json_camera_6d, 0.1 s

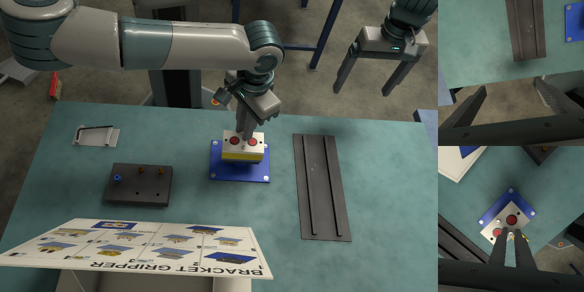R 61 -35 765, -4 51 86, -55 -72 41, 16. L 354 -143 787, -4 51 86, -100 -6 -1, 112. Base. Camera 756, 3 -51 -86
{"right": {"position": [0.061, -0.035, 0.765], "rotation": [-0.831, 0.461, -0.311, -0.555, -0.724, 0.409], "gripper": 0.016}, "left": {"position": [0.354, -0.143, 0.787], "rotation": [-0.049, 0.858, -0.512, -0.998, -0.060, -0.006], "gripper": 0.112}, "base": [0.000, 0.000, 0.000]}

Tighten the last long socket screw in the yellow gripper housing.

{"right": {"position": [0.061, -0.035, 0.765], "rotation": [-0.383, 0.785, -0.487, -0.923, -0.346, 0.168], "gripper": 0.016}, "left": {"position": [0.355, -0.143, 0.787], "rotation": [-0.049, 0.858, -0.511, -0.998, -0.060, -0.005], "gripper": 0.112}, "base": [0.000, 0.000, 0.000]}
